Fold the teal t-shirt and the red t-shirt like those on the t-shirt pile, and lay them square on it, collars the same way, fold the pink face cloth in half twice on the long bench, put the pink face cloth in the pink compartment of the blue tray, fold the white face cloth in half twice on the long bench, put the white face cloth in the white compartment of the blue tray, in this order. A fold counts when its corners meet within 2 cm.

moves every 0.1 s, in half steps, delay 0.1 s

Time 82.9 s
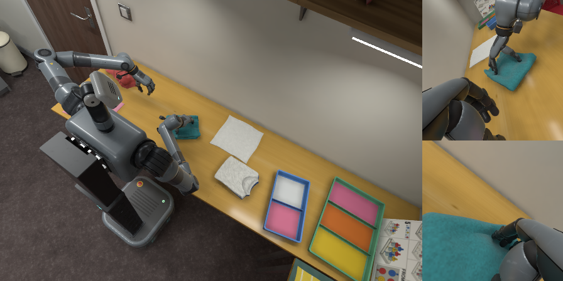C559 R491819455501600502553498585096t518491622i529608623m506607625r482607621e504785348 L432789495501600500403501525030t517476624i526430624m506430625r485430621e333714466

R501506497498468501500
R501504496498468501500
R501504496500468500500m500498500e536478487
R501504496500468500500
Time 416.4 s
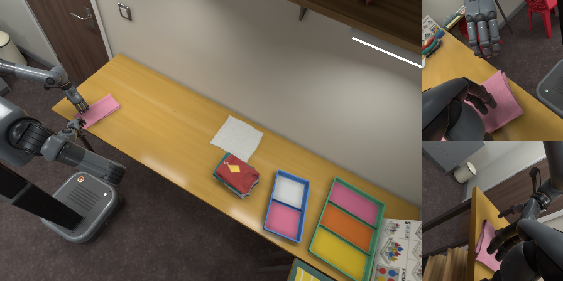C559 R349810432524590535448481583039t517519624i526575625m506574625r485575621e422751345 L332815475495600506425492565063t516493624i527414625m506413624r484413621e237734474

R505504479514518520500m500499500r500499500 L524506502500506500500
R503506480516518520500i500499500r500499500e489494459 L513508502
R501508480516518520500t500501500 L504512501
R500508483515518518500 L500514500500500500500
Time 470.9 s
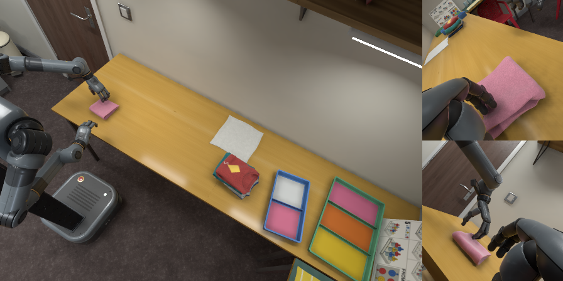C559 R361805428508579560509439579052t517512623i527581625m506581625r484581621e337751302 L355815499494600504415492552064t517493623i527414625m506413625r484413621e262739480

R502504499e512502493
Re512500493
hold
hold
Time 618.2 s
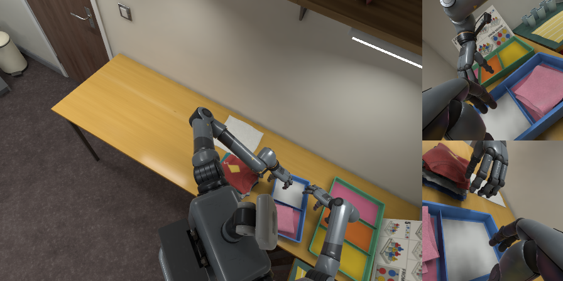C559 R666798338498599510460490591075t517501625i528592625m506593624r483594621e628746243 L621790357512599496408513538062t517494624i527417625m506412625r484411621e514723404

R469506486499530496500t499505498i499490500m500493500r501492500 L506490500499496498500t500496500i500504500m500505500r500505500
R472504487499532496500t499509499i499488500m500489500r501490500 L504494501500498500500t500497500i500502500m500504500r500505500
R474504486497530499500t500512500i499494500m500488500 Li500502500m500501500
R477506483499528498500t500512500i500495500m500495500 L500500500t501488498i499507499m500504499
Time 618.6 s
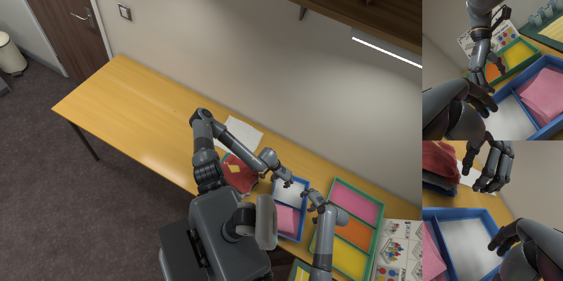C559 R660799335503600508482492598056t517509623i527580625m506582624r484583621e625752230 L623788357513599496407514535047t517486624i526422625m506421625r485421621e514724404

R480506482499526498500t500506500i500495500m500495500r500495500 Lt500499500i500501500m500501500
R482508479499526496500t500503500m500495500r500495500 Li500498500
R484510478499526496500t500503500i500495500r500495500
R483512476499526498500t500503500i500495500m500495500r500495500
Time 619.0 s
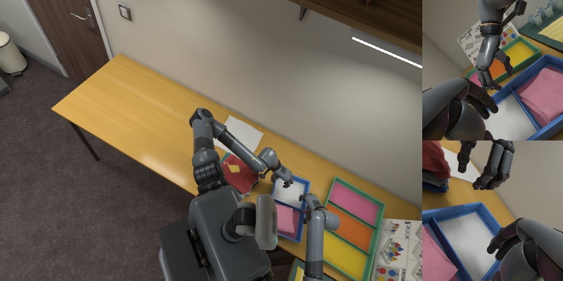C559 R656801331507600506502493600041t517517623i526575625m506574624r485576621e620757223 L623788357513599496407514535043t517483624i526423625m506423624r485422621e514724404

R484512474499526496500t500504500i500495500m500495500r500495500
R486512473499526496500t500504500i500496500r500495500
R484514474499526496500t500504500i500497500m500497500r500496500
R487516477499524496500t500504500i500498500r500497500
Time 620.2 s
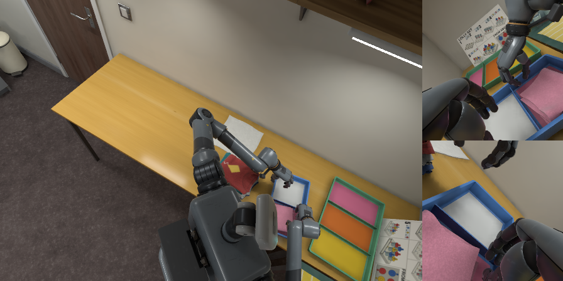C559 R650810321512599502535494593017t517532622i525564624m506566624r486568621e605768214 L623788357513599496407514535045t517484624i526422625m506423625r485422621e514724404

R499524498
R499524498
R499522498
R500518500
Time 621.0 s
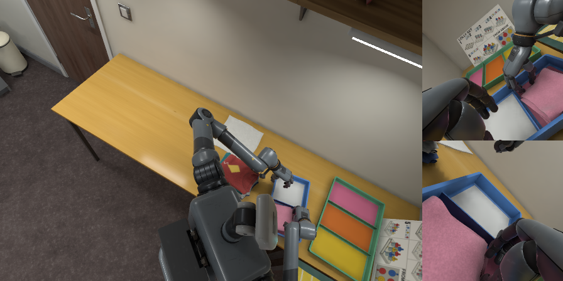C559 R650818321512599502535494593024t517526623i525567624m506567625r486568621e603769215 L623788357513599496407514535045t517484624i526422625m506423625r485422621e514724404

R498504501
R500502500
R500502500
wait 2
R502504499
R504506499t500502500i500499500m500498500r500498500
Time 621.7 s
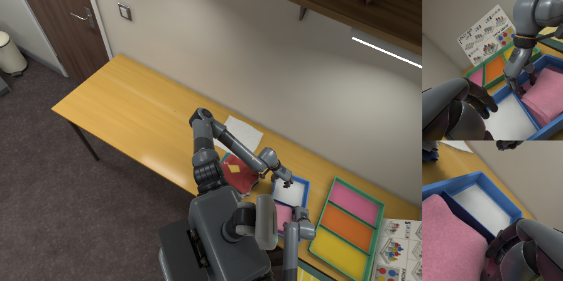C559 R650819321512599502535494593024t516526623i525567624m506567625r486568621e603769215 L623788357513599496407514535045t517484624i526422625m506423625r485422621e514724404

Rt501508498i500497499m500498499r501494500
R504504499t502516496i499492498m500496498
Rt502520494i499490497m500495498
Rt501513496r500498500
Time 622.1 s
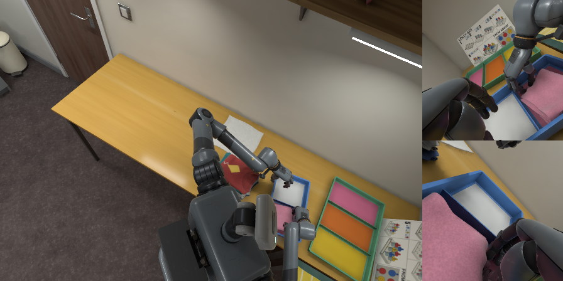C559 R651819321512599502535494593009t518537621i525561623m506564623r486563621e603769215 L623788357513599496407514535045t517484624i526422625m506423625r485422621e514724404

Rt501509497i500494499m500496500r500497500
Rt500502500i500498500m500499501
Rt500500501r500497500
Rt500499501i500498500r500497500
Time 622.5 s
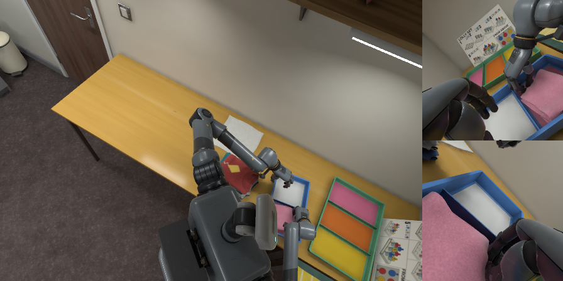C559 R651819321512599502535494593002t518542620i525559623m506560623r486560621e603769215 L623788357513599496407514535045t517484624i526422625m506423625r485422621e514724404

Rt500500501m500499500r500497500
Rt500504499i500496499m500498499
R503502501t500504499m500498500r500498500
Rt501509496i499493498m500496499
Rt501507498m500498500
Rt502512495i499491497m500497499r500499500
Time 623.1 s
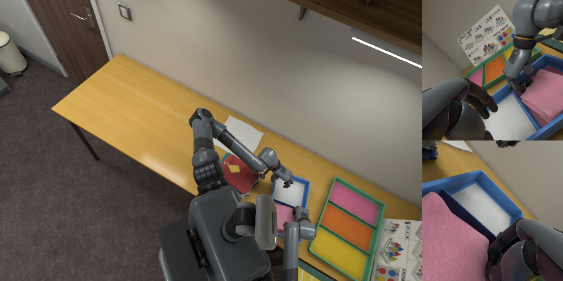C559 R651819321512599502535494593000t517542621i525558623m506557623r487557621e603769215 L623788357513599496407514535045t517484624i526422625m506423625r485422621e514724404

Rt502517493i499488496m500496499
R500502500t503521490i499485494m500495498r500498500
Rt504524488i499483493m500495498
Rt505527485i498480492m500495498r500498500
R501502502m500495498r500498500
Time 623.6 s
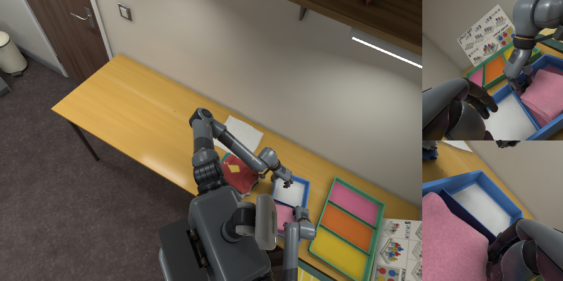C559 R651819321512599502535494593000t517544620i525558624m506553621r487555621e603769215 L623788357513599496407514535045t517484624i526422625m506423625r485422621e514724404

Rt505527485r500498500
Ri498480491m500495498r500498500
Rt506528485i498479491r500498500
hold
Rm500494498
Rt506528484i498478490r500499500
Rr500498500
R500502500t506529484m500494497
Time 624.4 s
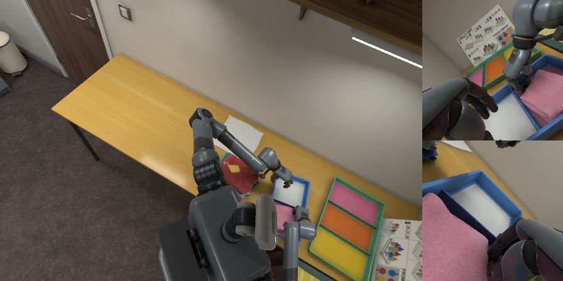C559 R651819321512599502535494593000t516545621i524557624m506551622r487551621e603769216 L623788357513599496407514535045t517484624i526422625m506423625r485422621e514724404

R498500501
R498494501
R498486501m500493497
R499478503i498477490
R497472503
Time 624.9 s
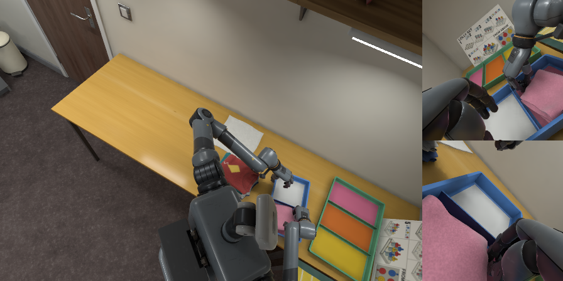C559 R651818321512599502535494593000t516545621i524558625m506551622r487550621e603769215 L623789357513599496407514535045t517484624i526422625m506423625r485422621e514724404

R497470503t506529483
R496474501t506530483i498477489r500499500
R496478501m500493496
R496484499
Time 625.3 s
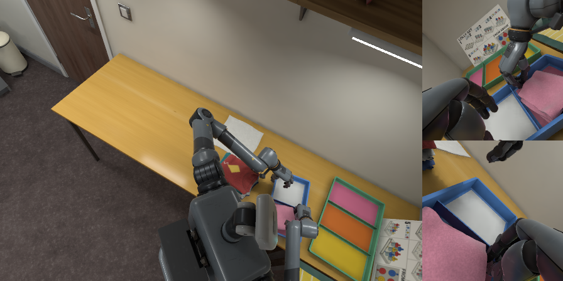C559 R650812322512599502535494593000t516545621i524557625m506551623r487550621e604769215 L623788357513599496407514535045t517484624i526422625m506423625r485422621e514724404

R496488499
R498494501
hold
R500500500
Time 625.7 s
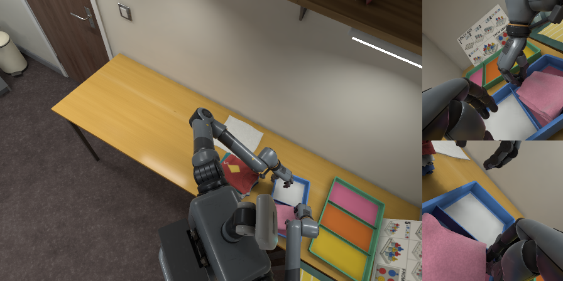C559 R649810322512599502535494593000t516545621i524557625m506551623r487549621e605768215 L623788357513599496407514535045t517484624i526422625m506423625r485422621e514724404

hold
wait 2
R498498501499500498500 L501496504
R498494501 L503492509499500498500t500501500i500499500m500499500r500499500
R496490501499500498500 L506484517499500496500
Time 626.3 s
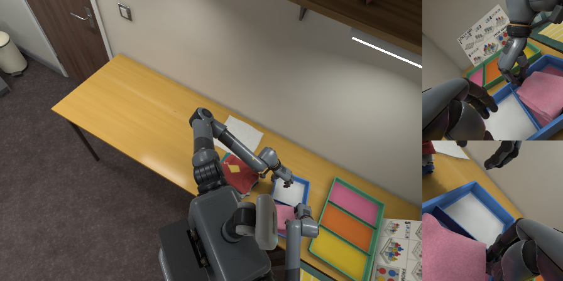C559 R649809322513599501535494593000t516545621i524557625m506551623r487549621e605768215 L623788357513599495407514535045t517484624i526422625m506423625r485422621e514724404

R494484500501500497500 L506478523499500496500t500502500i500498500m500498500r500498500
R490478502501500496500 L506472528499500496500i500499500
R491474499501500496500 L504470528498502494500t500502500i500498500m500498500r500498500
R489470500501500496500 L502468529498502494500t500502500
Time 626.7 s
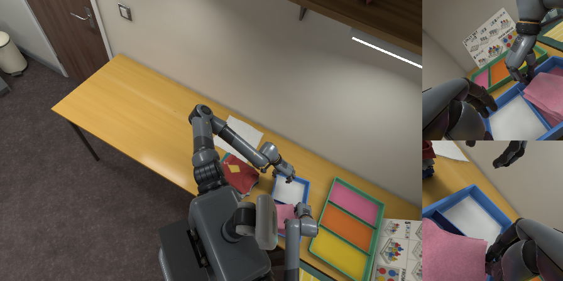C559 R648805322515599502535493593000t516545621i524557625m506551623r487549621e604768215 L625783362517598494408517535048t517486624i527421625m506421625r484420621e513719405

R489468500500500494500 L505468530498500494500t500502500i500498500m500498500r500498500
R487466500 L506468528497502492500
R487464500500500494500 L503470526497502492500t500502500i500498500m500498500r500498500
R488464502500500494500 L500472523498502494500
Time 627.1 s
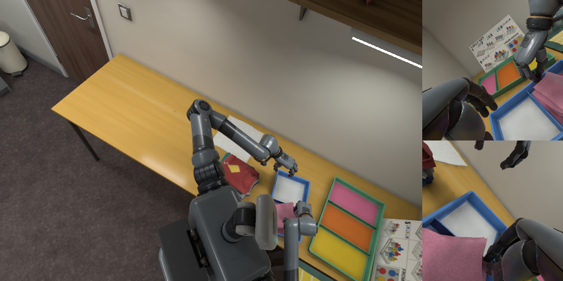C559 R646798322519598502535492593000t516545621i524557625m506551623r487549621e604768214 L625776368521597492409523536052t516487624i527419625m506419625r484418621e511711405

R488464502501500496500 L495474517498502494500t500502500m500498500
R490462502501500496500 L490480512497502492500i500499500m500499500r500499500
R492464501501500496500 L484484510497502491500i500499500m500499500r500499500
R494462500501500496500e513490502 L479486506497504491500r500499500
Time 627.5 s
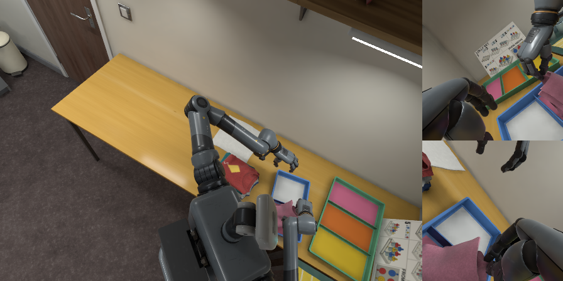C559 R643790322523597502534490593000t516545621i524557625m506551623r487549621e605768214 L624771372526596490411528536056t516489624i527417625m506417625r484417621e508704405

R496462499 L474486503496504489500t500501500i500499500m500499500r500499500
R495464498501500497500 L474488503495504491500r500499500
R495466498501500497500 L476490505495504493500
R497466497501500497500 L478488504497504492500t501501500i500499500m500499500r500499500
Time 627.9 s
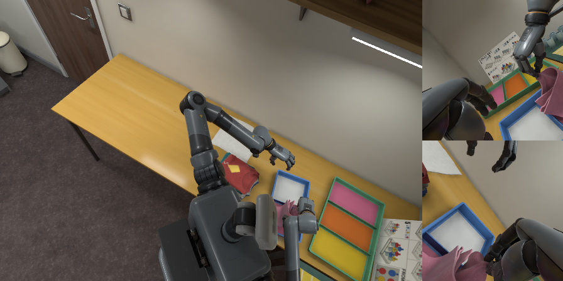C559 R642783322525597503534488593000t516545621i524557625m506551623r487549621e607766214 L619768373533593486415536538057t516490624i527416625m506416624r484416621e503695402

R497466497501500497500 L476492505497504492500
R495466498501500497500 L475494503495504493500
R495472498501500497500 L481492501495504493500
R497484499 L489492498e490500495
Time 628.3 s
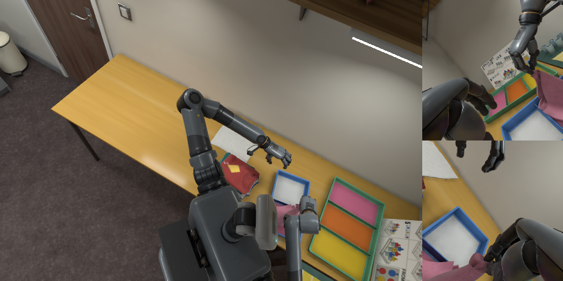C559 R641775322527596504534487593000t516545621i524557625m506551623r487549621e609765215 L615766374539591483418542539058t517491624i527416625m506416624r484415621e500690400

hold
L497502499
Le492514501
hold
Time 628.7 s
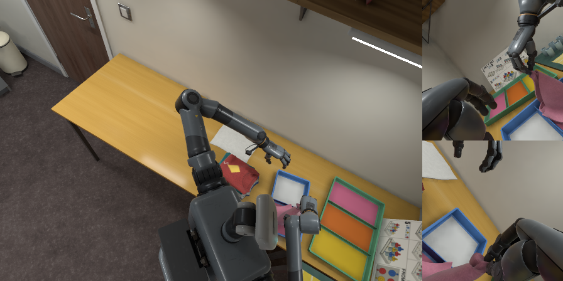C559 R641774322528596504534486593000t516545621i524557625m506551623r487549621e609765215 L614766373539590482419543539058t517491624i527416625m506416624r484415621e499690399

Le492518501
Le487520500
Le487526500
Le485528501
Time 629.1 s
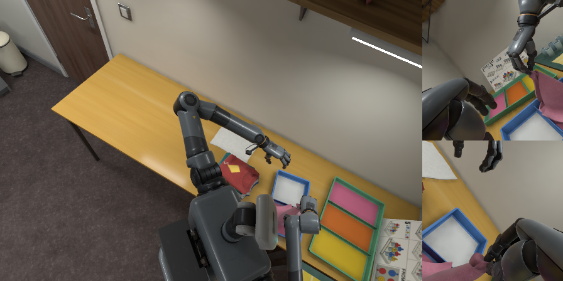C559 R641774322527596504534486593000t516545621i524557625m506551623r487549621e609765215 L614766373539590482419543539058t517491624i527416625m506416624r484415621e497693400

Le485530501
R498488501499500498500 L496498499499502496500t500501500
R496468499501500497500 L485496501496502495500
R493452498503500497500 L482494504496502495500
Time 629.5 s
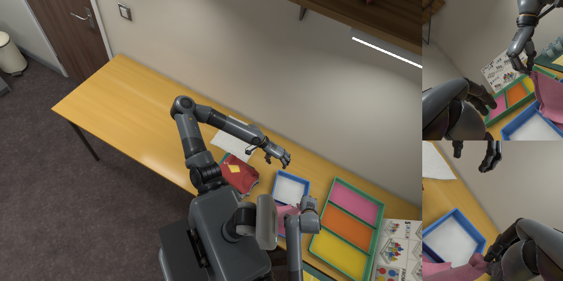C559 R641773322528596504534486593000t516545621i524557625m506551623r487549621e610764215 L613765373540590481420544540059t517491624i527416625m506416624r484415621e493700400

R494448496 L484496504498502494500
R495450498501500497500 L492498501
R497452499503500497500
R500452500
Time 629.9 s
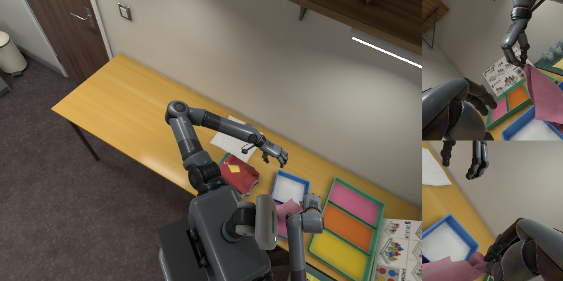C559 R640762321530595506533484593000t516545621i524557625m506551623r487549621e612763217 L611765374543588480421547540059t517491624i527416625m506416624r484415621e487706398

R500452500504500499500
R501450502504500499500
R501448502504502499500
R500446500504500499500
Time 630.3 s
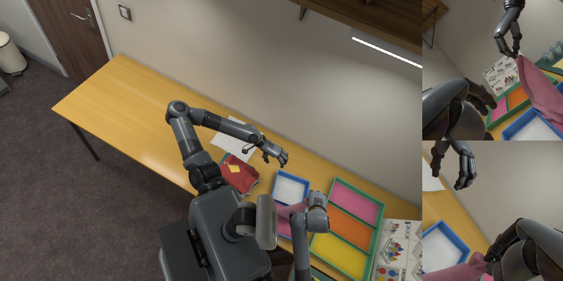C559 R640751322531595508533481592000t516545621i524557625m506551623r487549621e616760220 L611765374543588480421547540059t517491624i527416625m506416624r484415621e487706398

R499448498504500499500
R499454498504500499500
R500458500504500499500
R500468500504500499500
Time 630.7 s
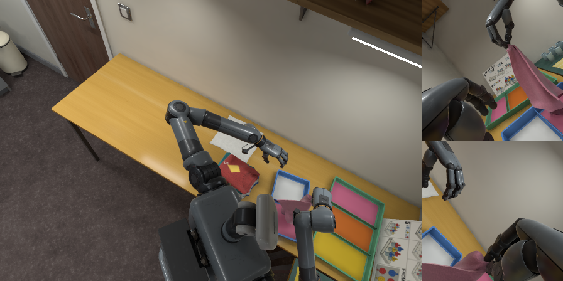C559 R640741321532594511533478592000t516545621i524557625m506551623r487549621e619757224 L611765374543588480421547540059t517491624i527416625m506416624r484415621e487706398

R500476500
R499488498
hold
hold
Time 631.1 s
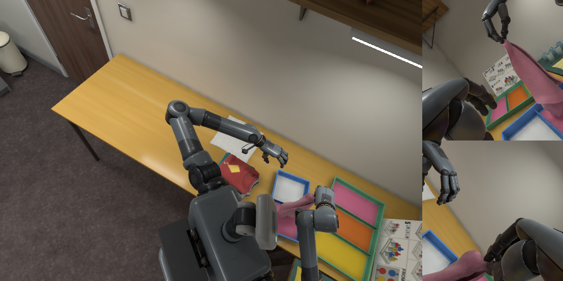C559 R640736321533594512533476591000t516546621i524557625m506551623r487549621e621756226 L611765374543588480421547540059t517491624i527416625m506416624r484415621e488706398

hold
hold
hold
hold
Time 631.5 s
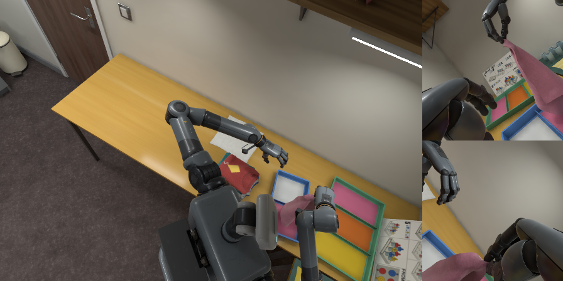C559 R640736321533594512533476591000t516546621i524557625m506551623r487549621e621756226 L611765374543588480421547540059t517491624i527416625m506416624r484415621e488706398

hold
hold
hold
hold
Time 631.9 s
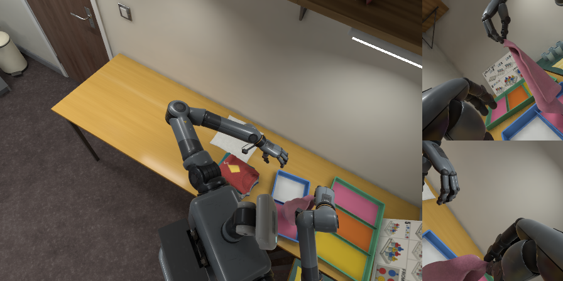C559 R640736321533594512533476591000t516546621i524557625m506551623r487549621e621756226 L611765374543588480421547540059t517491624i527416625m506416624r484415621e488706398

hold
hold
hold
hold
